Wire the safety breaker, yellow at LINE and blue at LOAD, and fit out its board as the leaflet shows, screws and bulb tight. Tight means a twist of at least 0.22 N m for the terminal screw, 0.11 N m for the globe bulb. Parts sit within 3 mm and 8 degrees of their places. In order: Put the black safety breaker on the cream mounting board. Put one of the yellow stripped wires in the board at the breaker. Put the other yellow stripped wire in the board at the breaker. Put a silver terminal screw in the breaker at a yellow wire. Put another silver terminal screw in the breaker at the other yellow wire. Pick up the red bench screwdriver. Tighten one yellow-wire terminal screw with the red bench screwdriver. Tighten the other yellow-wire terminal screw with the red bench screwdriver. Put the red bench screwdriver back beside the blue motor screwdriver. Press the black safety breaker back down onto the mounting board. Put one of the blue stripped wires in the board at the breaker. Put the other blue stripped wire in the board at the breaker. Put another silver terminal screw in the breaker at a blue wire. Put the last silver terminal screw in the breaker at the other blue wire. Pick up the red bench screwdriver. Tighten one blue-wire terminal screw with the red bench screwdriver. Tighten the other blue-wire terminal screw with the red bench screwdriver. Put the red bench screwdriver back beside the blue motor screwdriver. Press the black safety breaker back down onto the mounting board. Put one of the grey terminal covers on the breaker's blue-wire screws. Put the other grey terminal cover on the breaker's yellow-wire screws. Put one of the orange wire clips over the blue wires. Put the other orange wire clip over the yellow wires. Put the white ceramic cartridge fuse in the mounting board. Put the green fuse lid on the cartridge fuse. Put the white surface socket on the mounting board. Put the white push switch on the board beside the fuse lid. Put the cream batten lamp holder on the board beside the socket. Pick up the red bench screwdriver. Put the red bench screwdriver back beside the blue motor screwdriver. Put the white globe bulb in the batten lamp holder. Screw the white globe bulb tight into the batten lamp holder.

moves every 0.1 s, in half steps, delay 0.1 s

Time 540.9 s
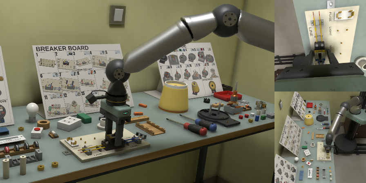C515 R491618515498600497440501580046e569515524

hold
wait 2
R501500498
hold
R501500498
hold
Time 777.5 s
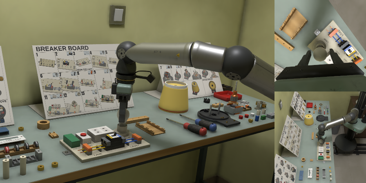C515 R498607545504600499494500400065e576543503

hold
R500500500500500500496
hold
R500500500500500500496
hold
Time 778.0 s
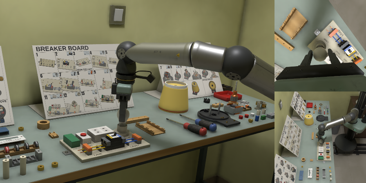C515 R498607545504600499494500400053e576543503

R500500500500500500496
hold
R500500500500500500496
hold
R500500500500500500496
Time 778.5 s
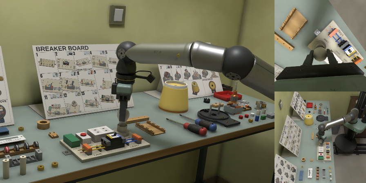C515 R498607545504600499494500400043e576543503

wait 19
R500500500500514500500
R500500500500546500500
R500500500500570500500
R500500500500578500500
R500500500500578500500
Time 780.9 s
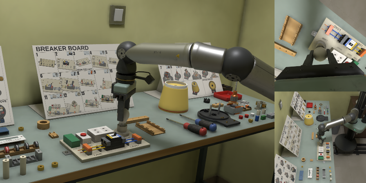C515 R498607545504600498471500404043e576544502

R500500500500578500500
R500500500501578498500
R500500500501578498500
R500500500500578500500
R500500500500578500500
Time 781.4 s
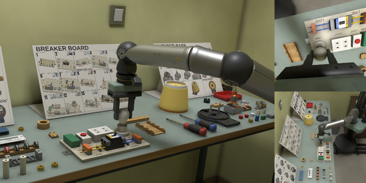C515 R498607544502600496410500456043e575546499

R500500500501578498500
R502500501501578498500
R502500501500578500500
R502500501500578500500
R500500500501576498500
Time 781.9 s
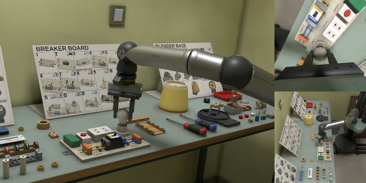C515 R497607544499600496404500529043e575549497

R501500498501578498500
R501500498500578500500
R501500498498578499500
R500500500498578499500
R500500500498578499500
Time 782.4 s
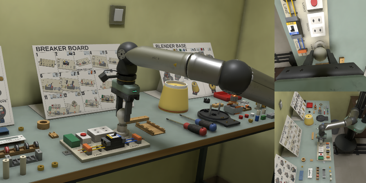C515 R497607544497600499449500586043e574552496

R501500498500578500500
R501500498500562500500
R501500498500532500500
R500500500
hold
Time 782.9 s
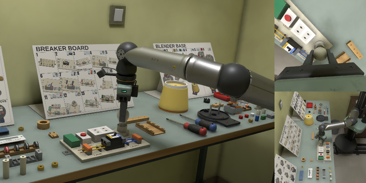C515 R497607544497600501505499600043e573554495

hold
R500500500500500500522
hold
hold
hold
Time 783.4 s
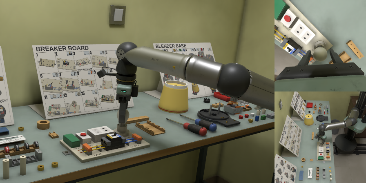C515 R497607544497600501506499600065e573554495

hold
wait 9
R500500500500488500500
R500500500500464500500
R500500500500446500500
R500500500500440500500
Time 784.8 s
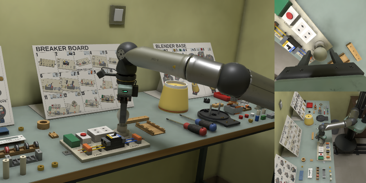C515 R497607544497600500494500600065e574554496

R500500500500440500500
R500500500500440500500
R499500502500440500500
R500500500500440500500
R500498500500440500500
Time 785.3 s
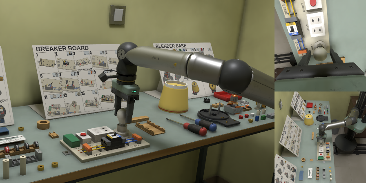C515 R497607544497600498440500580065e574551496

R500498500500440500500
R500500500499440502500
R498500499499440502500
R500500500500440500500
R500500500500440500500
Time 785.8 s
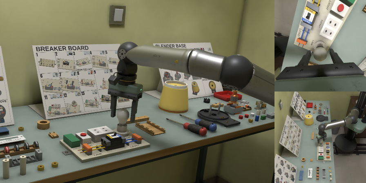C515 R497607544498600496408499539065e575548498

R501500498500440500500
R501500498500440500500
R500500500500440500500
R500500503500440500500
R500500500500440500500
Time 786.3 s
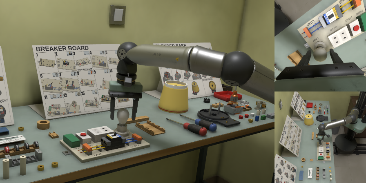C515 R498607544501600496403500477065e576546499

R500500497500440500500
R500500497500440500500
R500500500499440502500
R500500500499438502500
R499500502500440500500
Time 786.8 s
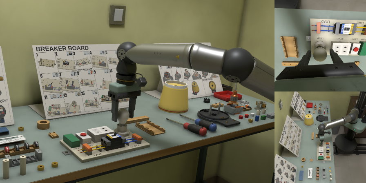C515 R498607544503600496431499427065e576544501

R500500500500440500500
R500500500500440500500
R502500501500440500500
R500500500500452500500
R501498498500476500500
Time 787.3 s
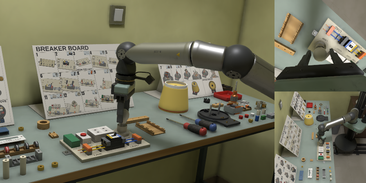C515 R498607545504600498483499401065e577542504

hold
hold
hold
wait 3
R499500502500500500496
hold
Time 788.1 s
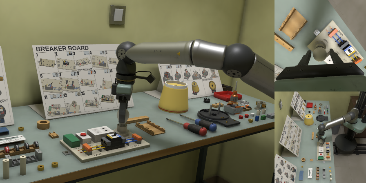C515 R498607545504600499494499400065e577541504

R500502500500500500496
hold
R500500500500500500496
hold
R500500500500500500496
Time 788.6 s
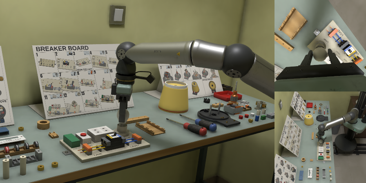C515 R498607545504600499494499400053e577541504

R500500500
R500500500500500500496
hold
R500500500500500500496
hold
R500500500500500500496
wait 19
R500500500500514500500
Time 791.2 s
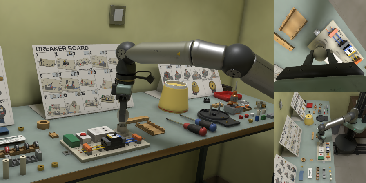C515 R498607545504600499494499400043e577541504

R500500500500546500500
R500500500500570500500
R500500500500578500500
R500500500500578500500
R500500500500578500500
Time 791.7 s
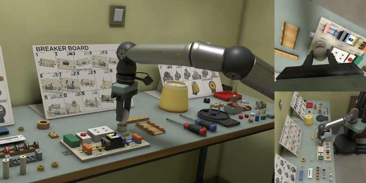C515 R498607545503600497457499410043e576543502

R500500500501578498500
R500500500501578498500
R500500500500576500500
R500500500500578500500
R500500500500578500500
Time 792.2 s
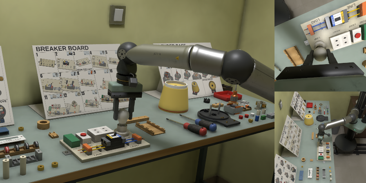C515 R498607544500600496405499470043e576545500

R502500501500578500500
R502500501501578498500
R500500500501578498500
R500500500501578498500
R501500498500578500500
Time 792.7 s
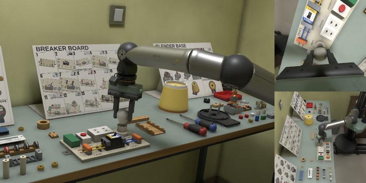C515 R497607544498600497410499543043e575548497

R503500500500578500500
R503500500500578500500
R500500500498578499500
R500500500498578499500
R500500500498578499500
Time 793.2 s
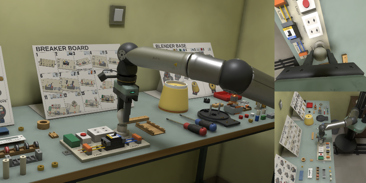C515 R497608544496600500457499590043e574552496

R500500500500562500500
R500500500500530500500
R500500500500508500500
hold
hold
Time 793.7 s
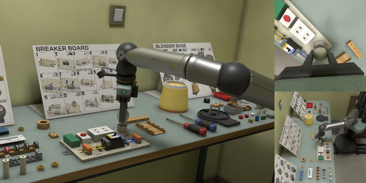C515 R497608544497600501506499600043e574553496

R500500500500500500522
hold
hold
hold
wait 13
R500500500500488500500
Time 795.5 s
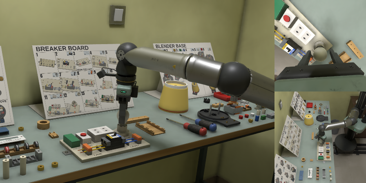C515 R497608544497600501506499600065e574553496

R500500500500464500500
R500500500500446500500
R500500500500440500500
R500500500500440500500
R500500500500440500500
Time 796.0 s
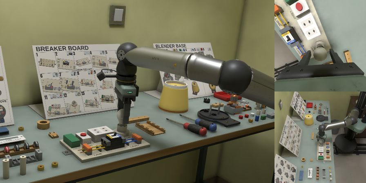C515 R497608544497600500471499596065e574552496

R500500500500440500500
R500500500500440500500
R500500500500440500500
R500500500500440500500
R498500499500440500500
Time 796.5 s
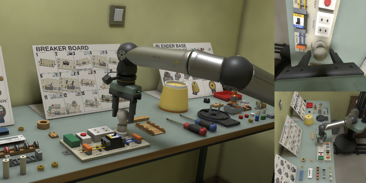C515 R497608544498600498420499560065e575549497

R498498499500440500500
R500500500500440500500
R500500500499440502500
R500500500499440502500
R502500501500440500500
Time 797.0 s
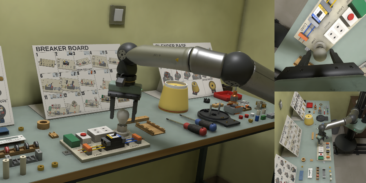C515 R497608544499600496400499506065e576546499

R501500498500440500500
R500500500500440500500
R500500500500438500500
R498500499500438500500
R500500497500440500500
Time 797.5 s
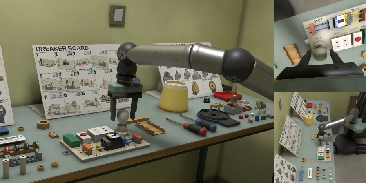C515 R498608544501600496411499455065e576544501

R500500500500440500500
R502500501500440500500
R500500500499440502500
R500500500499440502500
R500498500500440500500
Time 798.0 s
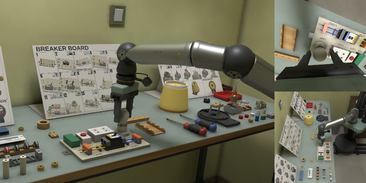C515 R498608545503600497450499413065e577542503

R500500500500440500500
R500500500500452500500
R502500501500476500500
hold
hold
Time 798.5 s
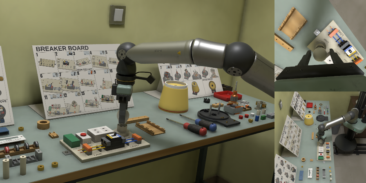C515 R498608545504600498494499400065e577540505

hold
R498500499
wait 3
R500500500500500500496
hold
R500500500500500500496
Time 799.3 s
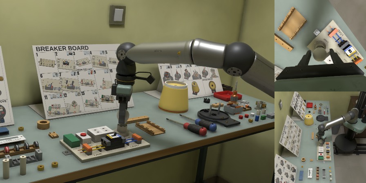C515 R498608545504600498494499400061e577540505

hold
R500500500500500500496
hold
R500500500500500500496
hold
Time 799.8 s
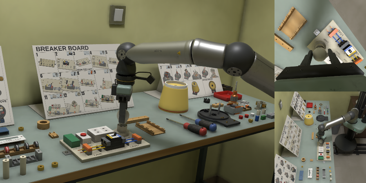C515 R498608545504600498494499400053e577540505

R500500500500500500496
hold
R500500500500500500496
hold
R500500500500500500496
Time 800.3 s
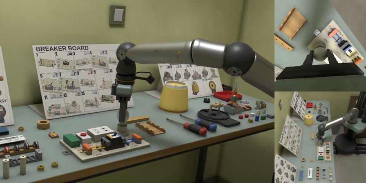C515 R498608545504600498494499400043e577540505

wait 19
R500500500500516500500
R500500500500546500500
R500500500500568500500
R500500500500576500500
R500500500501578498500
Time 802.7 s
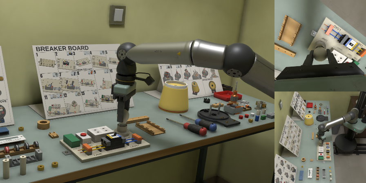C515 R498608545503600497471499404043e577541504

R500500500501578498500
R500500500500578500500
R500500500500578500500
R500500500500578500500
R500500500500578500500
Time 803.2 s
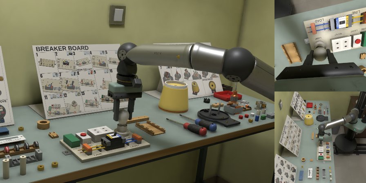C515 R498608544501600496410499456043e576544501

R500500500501578498500
R500500500501578498500
R500500500500578500500
R500500500500578500500
R500500500500578500500
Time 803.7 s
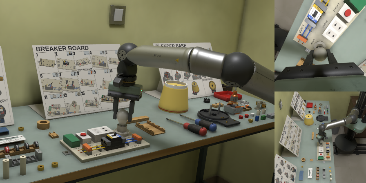C515 R497608544498600497404499529043e576547498

R501500498500578500500
R501500498498578499500
R500500500498578499500
R502500501498578499500
R503500500500578500500
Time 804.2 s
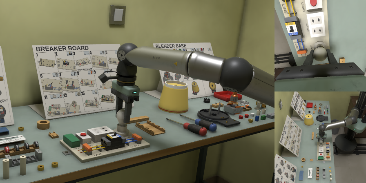C515 R497608544496600499444499583043e575550496

R501500498500578500500
R501500498498562499500
R500500500498532499500
hold
hold
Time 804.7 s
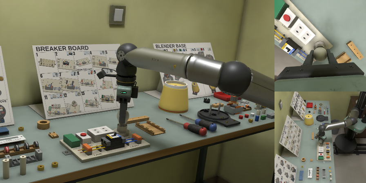C515 R497608544496600502506499600043e574553496

R500500500500500500522
hold
hold
hold
hold
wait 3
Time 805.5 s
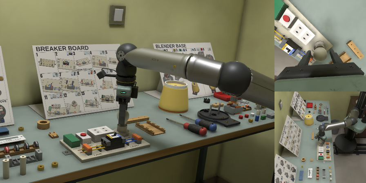C515 R497608544497600502507499600065e574553496

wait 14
R500500497497500500500
hold
hold
R502500501498500499500
hold
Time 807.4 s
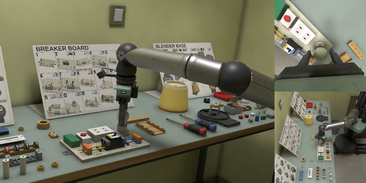C515 R496608544496600500507500600065e574553496

R500500500
hold
hold
R500500500500496500500
R500500500500474500500
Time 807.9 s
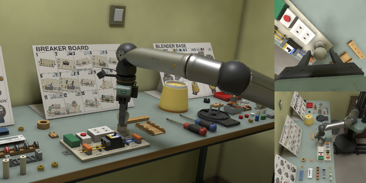C515 R497608544497600500506501600065e574553497

R500500500500450500500
R500500500500442500500
R500500500499440502500
R500500500499440502500
R500498500500440500500
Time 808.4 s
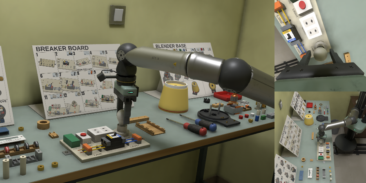C515 R497608544497600498459501591065e574551497

R500500500500440500500
R500500500500440500500
R499500502500440500500
R497500500500440500500
R499500502500440500500
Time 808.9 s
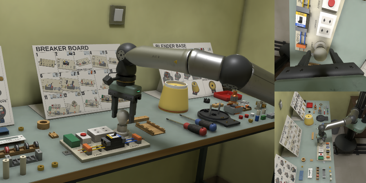C515 R497608544499600496416501554065e575549499

R500500500500440500500
R501500498500438500500
R501500498500438500500
R500500500500440500500
R500500500500440500500
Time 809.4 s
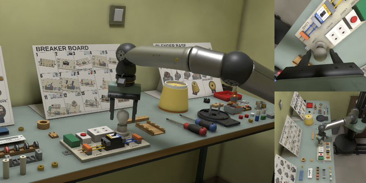C515 R498608544501600496400501498065e575546500

R500500500499440502500
R502500501500440500500
R500500500500440500500
R498498499500440500500
R500498500499440502500
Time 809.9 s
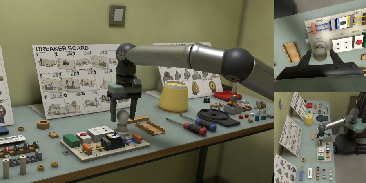C515 R498608544503600497417501444065e576544502

R500500500500440500500
R500502500500440500500
R500500500500440500500
R502498501500440500500
R500500500499440502500
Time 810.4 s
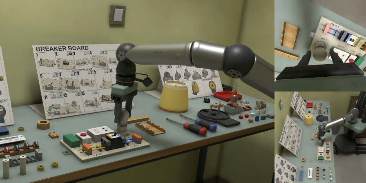C515 R498608545504600499462501408065e577541503

R500502500499444502500
R500500500500466500500
hold
hold
R500500500500500500500
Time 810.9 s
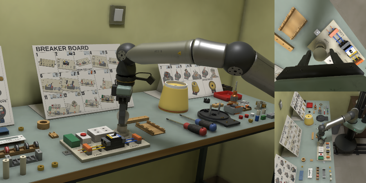C515 R498608545504600500493500400065e577540505

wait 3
R500500500500500500496
hold
R500500500500500500496
hold
R500500500500500500496
hold
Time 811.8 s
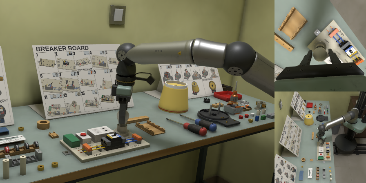C515 R498608545504600500493500400057e577540505

R500500500500500500496
hold
R500500500500500500496
hold
R500500500500500500496
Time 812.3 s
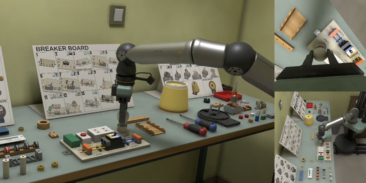C515 R498608545504600500493500400045e577540505

hold
R500500500500500500496
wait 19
R500500500500518500500
R498500499500550500500
R498500499500572500500
R500500500500578500500
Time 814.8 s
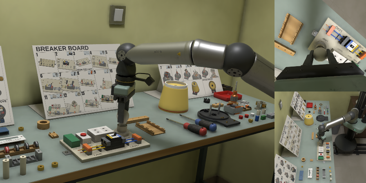C515 R498608545504600499476500403043e577541504

R500500500500578500500
R500500500500576500500
R500500500501578498500
R500500500501578498500
R500500500500578500500
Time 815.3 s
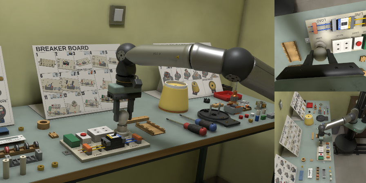C515 R498608544503600497412501452043e576544502

R500500500500578500500
R500500500500578500500
R500500500500578500500
R500500500501578498500
R500500500501578498500
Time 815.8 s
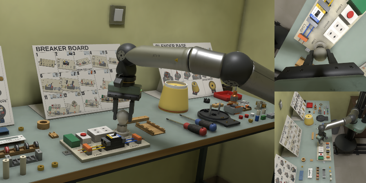C515 R497608544500600496403501524043e575547500

R500500500500578500500
R500500500500578500500
R500500500500578500500
R500500500500578500500
R502500501500576500500
